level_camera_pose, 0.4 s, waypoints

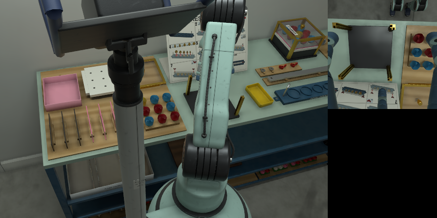R 239 785 899, 10 96 -28, -97 15 16, 142, tips 0 -82 147, 71 41 147, -71 41 147. Base. Camera 1030, 5 75 66, 100 -7 0
R560696475510596472403515516142t500500500i500500500m500500500 B500500500

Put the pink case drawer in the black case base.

R521699464507598482402510518142
